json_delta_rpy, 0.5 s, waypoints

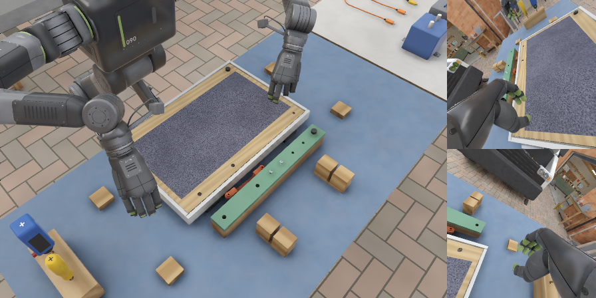R 522 -325 181, 1 0 -100, 97 -26 0, 30, tips 15 25 124, 21 69 125, 4 70 125, -13 70 121, -28 72 109. L 479 188 119, -1 0 -100, -42 91 0, 30, tips 15 -24 125, 24 -69 126, 6 -69 126, -10 -40 66, -21 -39 59. Base. Camera 925 -498 904, -42 43 -80, 71 70 0

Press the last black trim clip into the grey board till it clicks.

{"right": {"position": {"x": 0.0, "y": -0.6, "z": -0.4}, "rotation": {"roll": 0.1, "pitch": 0.0, "yaw": 0.0}, "thumb": {"thumb_x": 0.1, "thumb_y": 0.3, "thumb_z": 0.0}, "index": {"index_x": 0.0, "index_y": -0.5, "index_z": 0.0}, "middle": {"middle_x": 0.0, "middle_y": -0.5, "middle_z": 0.0}, "ring": {"ring_x": 0.0, "ring_y": -0.5, "ring_z": 0.0}, "little": {"little_x": -0.1, "little_y": -0.4, "little_z": 0.0}}, "left": {"position": {"x": 152.7, "y": 2.3, "z": -13.5}, "rotation": {"roll": 0.5, "pitch": -0.4, "yaw": 20.0}, "thumb": {"thumb_x": 0.1, "thumb_y": 0.0, "thumb_z": 0.0}, "index": {"index_x": 0.0, "index_y": -0.1, "index_z": 0.0}, "middle": {"middle_x": 0.0, "middle_y": -0.1, "middle_z": 0.0}, "little": {"little_x": -0.6, "little_y": -0.1, "little_z": -0.6}}, "base": {"forward": 0.0, "left": 0.1, "turn_left": 0.0}}
